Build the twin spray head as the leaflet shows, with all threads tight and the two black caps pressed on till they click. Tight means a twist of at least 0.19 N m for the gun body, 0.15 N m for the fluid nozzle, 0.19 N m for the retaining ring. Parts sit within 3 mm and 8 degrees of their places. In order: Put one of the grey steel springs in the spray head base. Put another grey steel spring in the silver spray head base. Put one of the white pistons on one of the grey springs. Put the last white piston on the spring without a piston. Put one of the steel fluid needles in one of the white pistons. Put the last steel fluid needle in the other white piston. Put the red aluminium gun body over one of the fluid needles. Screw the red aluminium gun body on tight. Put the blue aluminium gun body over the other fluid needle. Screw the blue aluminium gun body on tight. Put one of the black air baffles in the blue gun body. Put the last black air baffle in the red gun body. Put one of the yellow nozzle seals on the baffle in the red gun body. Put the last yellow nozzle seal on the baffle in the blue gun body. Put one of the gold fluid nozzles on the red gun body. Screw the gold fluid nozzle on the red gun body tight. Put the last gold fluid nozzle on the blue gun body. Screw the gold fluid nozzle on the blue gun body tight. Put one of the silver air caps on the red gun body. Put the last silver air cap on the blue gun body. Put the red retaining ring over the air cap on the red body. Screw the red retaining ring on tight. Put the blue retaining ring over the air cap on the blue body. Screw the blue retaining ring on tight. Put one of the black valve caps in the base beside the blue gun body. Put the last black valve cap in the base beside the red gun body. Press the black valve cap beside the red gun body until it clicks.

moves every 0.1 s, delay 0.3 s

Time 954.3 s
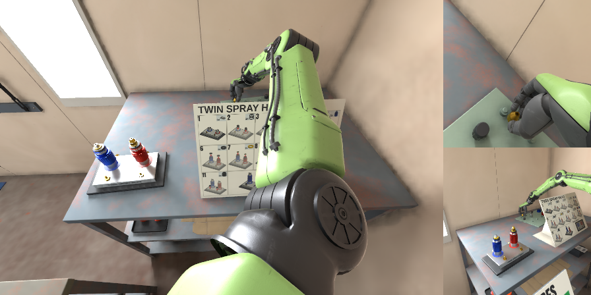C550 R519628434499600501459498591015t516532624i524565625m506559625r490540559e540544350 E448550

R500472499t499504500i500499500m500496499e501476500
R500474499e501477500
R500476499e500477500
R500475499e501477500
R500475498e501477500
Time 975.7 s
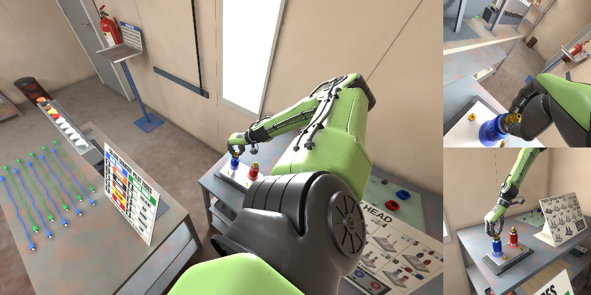C550 R518665379502600505413499549013t514530624i524557625m506558625r490540560e574560335 E448550

R500500500500516500500
R500500499500516500500
R500500499499515501500t504509498
R501500500499515502500r500501499
R501499500498515503500t504510497i498494498m500496498
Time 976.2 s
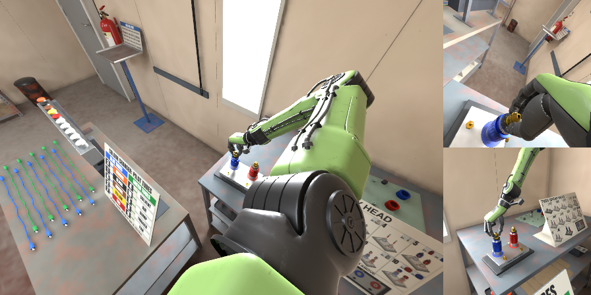C550 R518666379501600500432501573013t513530624i524557625m506558625r490542557e572559337 E448550

R501499499498516499500
R499499499499516495500i498493498
R498500499500515496500t502508498
R498501499501515499500
R500500499500515504500
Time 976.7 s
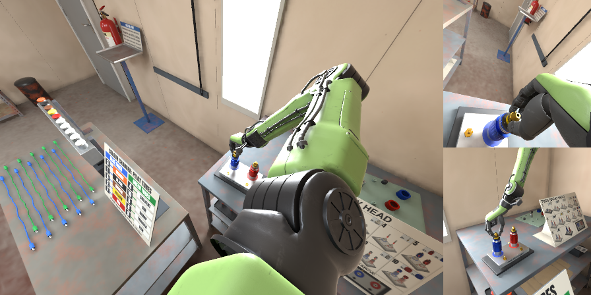C550 R518665379499600497455502589012t515531624i524559626m506559625r490543556e569557339 E448550

R501500499499515507500
R502500499498515509500
R501500499499514508500
R501500499499510505500
R500500499t502507498i499494498m500497499
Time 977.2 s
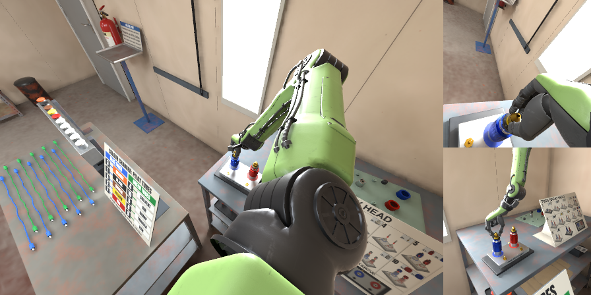C550 R518665379494600497480502598013t514530624i524558626m506559625r490543556e557552345 E448550

Rt501502500i500498500m500499500
Rt500499500i500501500m500501500
Rt500498500i500502500m500502500
Rt500497500i499503500m500503500
Rt500495500i499504500m500504500
Rt500493500i500512499m500510500r500498504
Rt501496500i500509499r500499505
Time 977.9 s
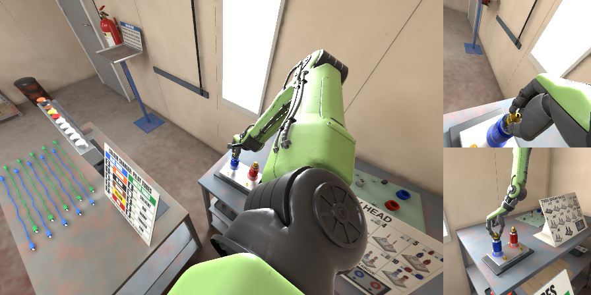C550 R518665379488599497492502600016t514529624i524560626m506560625r490543556e557552345 E448550

R500499500m500505500r500499505
Rr500499505
R500499500500499500500r500499505
R499500500501494497500r500499504
R498500500501488493500
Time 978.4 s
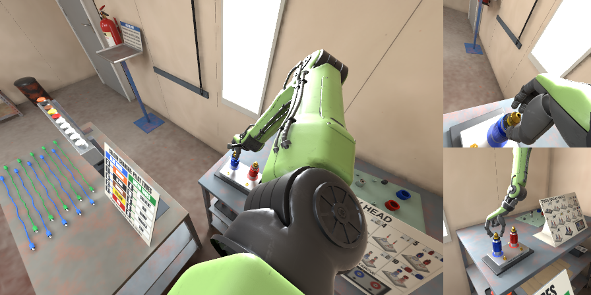C550 R518665379488599497491502600032t515523624i523570625m506571625r490542561e558552345 E448550

R498500500502485491500
R498500500502484491500
R498500500500484494500
R499499500499485498500
R502499499499485503500
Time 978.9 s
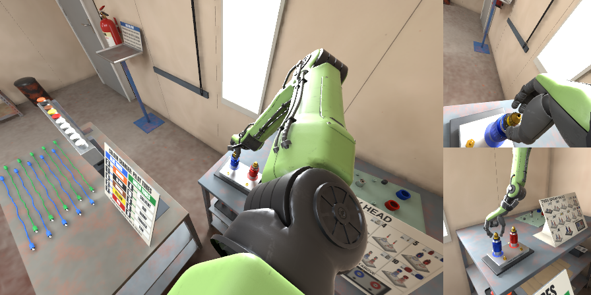C550 R518665379494600497480502598033t515523624i523571625m506570625r490540566e557551345 E448550

R502500499501485505500
R501501499502484503500
R499501499502484500500
R498501500502484498500
R498501500501485498500
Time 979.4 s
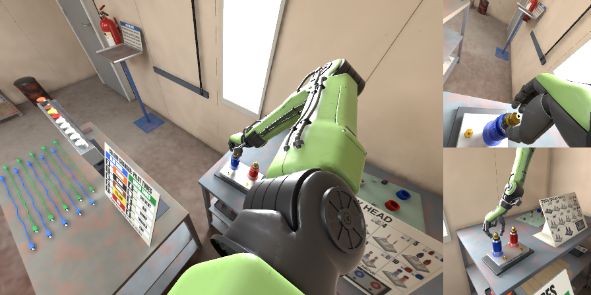C550 R518665379499600497452502588033t515523624i523571625m506570625r490540566e568556339 E448550

R500500500500485499500
R501500499500485500500
R500499499501485501500
R499499499503485500500
R499499499504484499500
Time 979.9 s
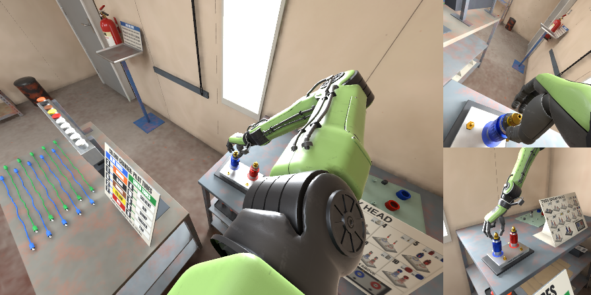C550 R518666379501600500431501573033t515523624i523571625m506570625r490540566e572559337 E448550

R500499499505485498500
R500499499506485498500
R500500499506486498500
R500500499504491499500
hold
